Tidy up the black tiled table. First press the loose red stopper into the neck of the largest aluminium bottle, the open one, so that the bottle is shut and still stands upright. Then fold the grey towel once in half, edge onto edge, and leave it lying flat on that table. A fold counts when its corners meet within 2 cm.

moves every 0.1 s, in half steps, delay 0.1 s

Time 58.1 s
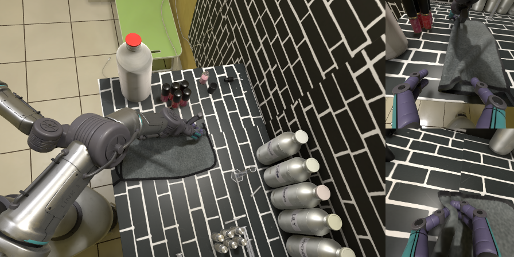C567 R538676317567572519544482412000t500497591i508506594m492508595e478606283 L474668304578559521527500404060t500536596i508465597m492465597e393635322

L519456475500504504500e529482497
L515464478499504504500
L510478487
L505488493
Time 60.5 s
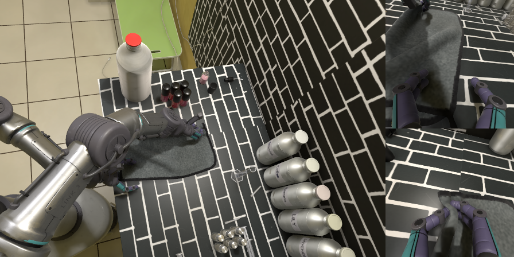C567 R538676317567572519544482412000t500497591i508506594m492508595e478606283 L491676279577561515523494403060t500536596i508465597m492465597e411639302

L489500496
L491500496
Rt500524478m500474482 L493500497
R499498504504504500500t500515490i500487494m500484491 L494494498
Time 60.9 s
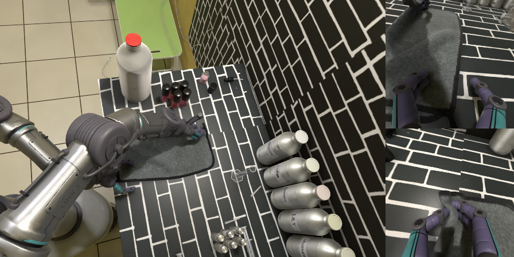C567 R538676317567572519544482412000t500497591i508506594m492508595e478607283 L489676278577561515523495403060t500536596i508465597m492464597e410640302

R497496507508506501500t500491504i500510503m500507501 L497488501
R496496509507508503500t500470505i500527503m500525501 L499476502
R497496512507508503500t500465504i500531502m500528501 L498466499
R498496510508508501500t500470501i500526500m500524500 L491458501502502501500
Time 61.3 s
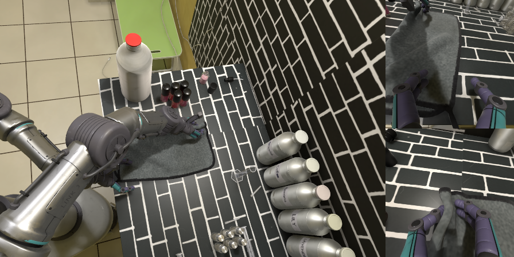C567 R537675319567572519540487409024t500483596i508518597m492519597e478607283 L488672278577562515523494403060t500536596i508465597m492465597e410639304

R496496509508508501500t500487499i500512499m500511499 L482452501504504501500
R496498509507508503500i500503499 L478448502506504500500
R497496507507508503500t500501500 L478448502506504500500e495484524
R498490506 L480458503506504502500e495488517
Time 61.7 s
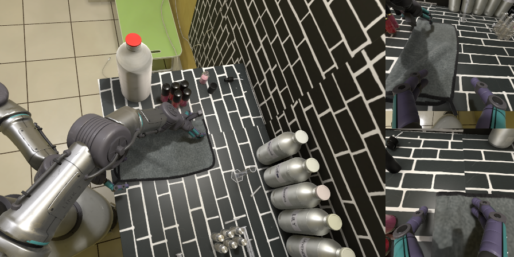C567 R537675320567572519535492407062t500463596i508536597m492536597e478607283 L485663279577561515521497402060t500536596i508465597m492465597e410635309

R496484505502502501500 L487472501
R494474504 L493486501502502501500
R493464501
R496458494
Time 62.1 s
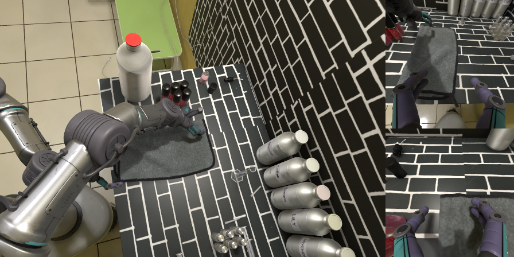C567 R536670322567572519533494406060t500464596i508535597m492536597e478604283 L482656279577562515519500402060t500536596i508465597m492465597e409633311

R499454482502502501500
R502452468503504503500
R506452459505506504500
R507454455505506504500
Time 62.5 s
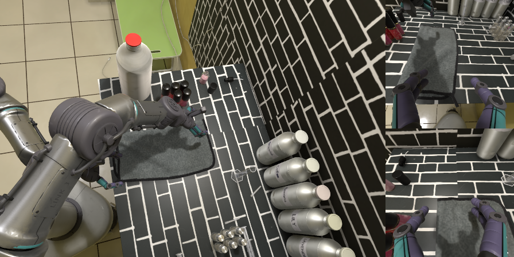C567 R536660317566573519531496405060t500464596i508535597m492536597e475593284 L482656279577562515519500402060t500536596i508465597m492465597e409633311

R507454455503506503500
R505464465503504503500
R505478478503502503500
R503490488501502503500 L500498500
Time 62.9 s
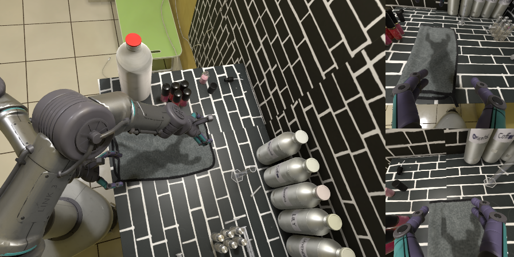C567 R537653309565574519528500404060t500464596i508535597m492536597e474583282 L482656279577562515519500402060t500536596i508465597m492465597e409633311

R500496494
hold
hold
hold
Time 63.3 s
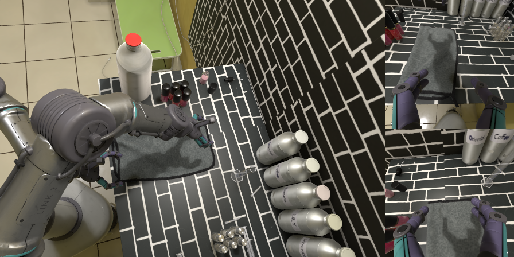C567 R538651307564574519527500404060t500464596i508535597m492536597e474581281 L482656279577562515519500402060t500536596i508465597m492465597e409632312

R497504490497498501500 L497500501
R495508476495494502500 L497500503
R489512457491490505500 L495500507
R487518441489488506500e481504510 L492500510
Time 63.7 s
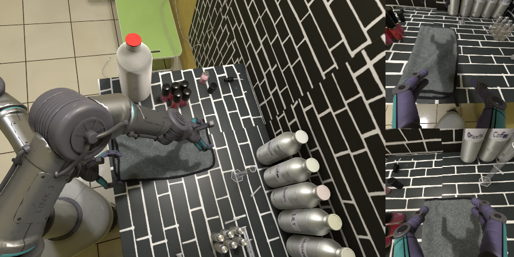C567 R537652304563576519530498405060t500464596i508535597m492536597e473581281 L482656280577562515519500402060t500536596i508465597m492465597e409632312

R486522434486486507500e485510509 L490498513
R484522433486484507500 L489498517
R483522430485484509500 L487500516
R485522431485486509500 L487500516
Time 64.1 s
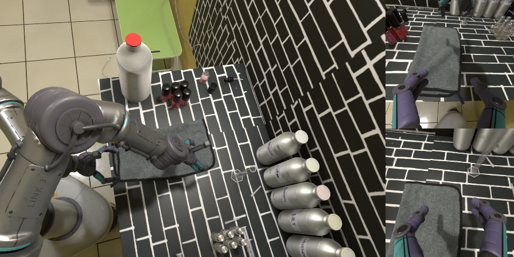C567 R533657290556581517541491409060t500464596i508535597m492536597e469584283 L479656283577562515519500402060t500536596i508465597m492465597e407632314

R485524431486486507500 L490500515
R486522438486486507500 L491500511
R489516452491490507500 L493498508
R493510469494494504500 L496498505
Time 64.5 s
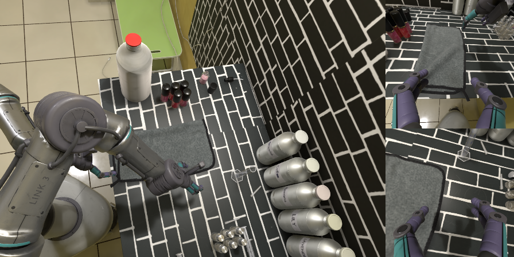C567 R530662276549586514551485415060t500464596i508535597m492536597e470588285 L477656286577562515519500402060t500536596i508465597m492465597e404632317

R496504483
hold
hold
R500500500 L500500500
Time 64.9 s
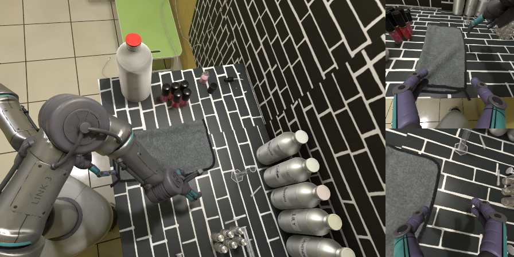C567 R530663273548586514553484416060t500464596i508535597m492536597e471589284 L477656286577562515519500402060t500536596i508465597m492465597e403632318

hold
hold
R504508501
R508520501
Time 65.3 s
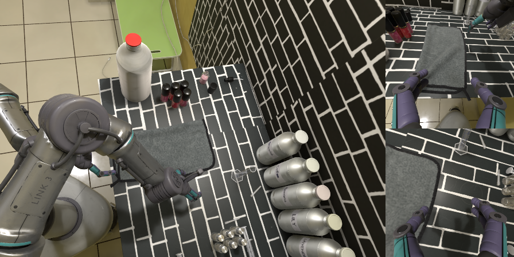C567 R530663273548586514553484416060t500464596i508535597m492536597e471589285 L477656286577562515519500402060t500536596i508465597m492465597e403632318

R514532503
R517540505
R517540505
R514534503500498500500
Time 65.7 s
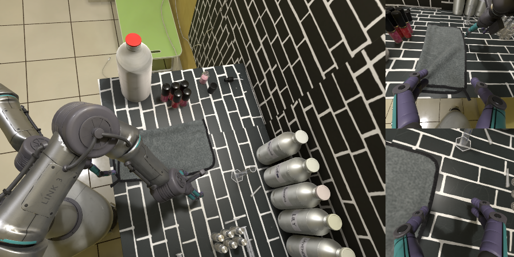C567 R533671274548587514552484416060t500464596i508535597m492536597e475595284 L477656286577562515519500402060t500536596i508465597m492465597e403632318

R508526501
R502518501
R500512500
R500508500
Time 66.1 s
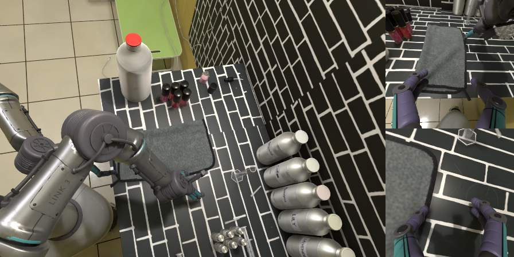C567 R534676274548587514553484417060t500464596i508535597m492536597e477600284 L477656286577562515519500402060t500536596i508465597m492465597e403632318

R499504502
R497504503
R496502505
R495502507
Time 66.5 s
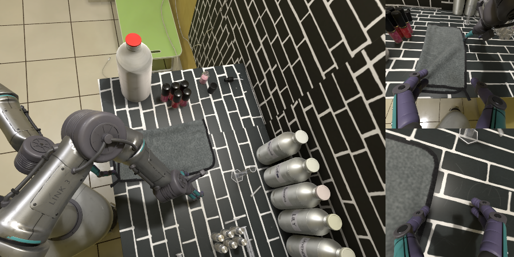C567 R534677275548586515553485417058t500466596i508535597m492536597e477601284 L477656286577562515519500402060t500536596i508465597m492465597e403632318

R494502509t500497500
R494502510t500496500
R496502511
R496502509t500495500
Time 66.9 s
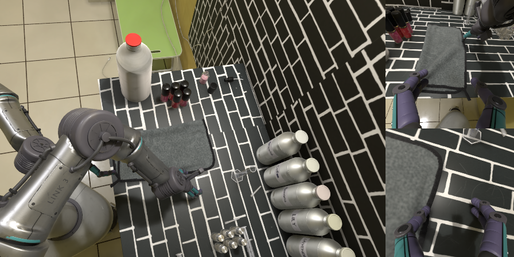C567 R533677276548586514553484417058t500466596i508535597m492536597e476600284 L477656286577562515519500402060t500536596i508465597m492465597e403632318

R495502507
R496502505t500495500
R499498504t500495500
R499490502
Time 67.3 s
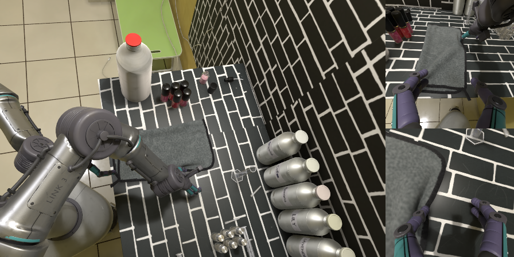C567 R532676277548586514553484417059t500465596i508535597m492536597e475600285 L477656286577562515519500402060t500536596i508465597m492465597e403632318

R500478500
R503466497t500501500
R513458490t500503500
R521452485
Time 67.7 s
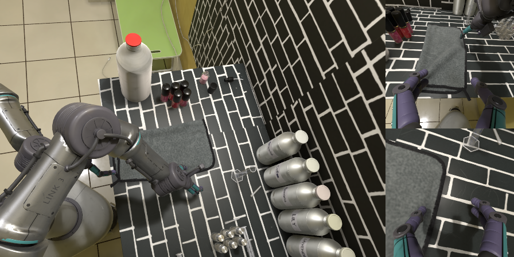C567 R533671277548586514553484417063t500461596i508535597m492536597e475596284 L477656286577562515519500402060t500536596i508465597m492465597e403632318

R525450480
R528450479
R524462484
R515474491
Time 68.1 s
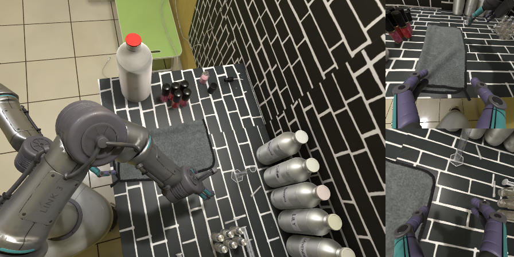C567 R539661273548586514553484417061t500464596i508535597m492536597e478587281 L477656286577562515519500402060t500536596i508465597m492465597e403632318

R506486496
hold
R501498498
hold
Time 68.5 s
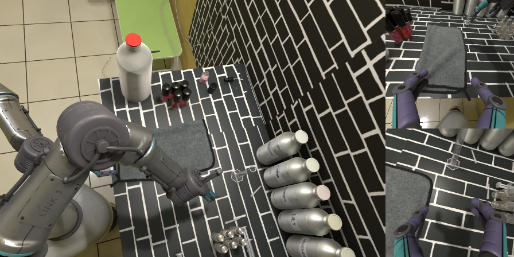C567 R540658272548587514553484417061t500464596i508535597m492536597e480584279 L477656286577562515519500402060t500536596i508465597m492465597e403632318

hold
hold
R496502511t500503500i500496500m500496500
R493504523503498499500t500506500i500492500m500493500
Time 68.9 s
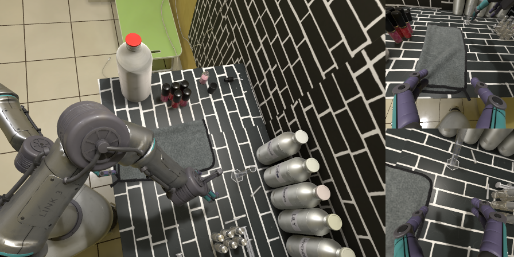C567 R540658272548587514553484417061t500464596i508535597m492536597e480584279 L477656286577562515519500402060t500536596i508465597m492465597e403632318

R489508539507496499500t500509500i500489500m500490500
R484512550510496497500t500510500i500488500m500488500
R482512555510494496500t500508500i500488500m500488500
R481512557510494496500t500506500i500490500m500488500
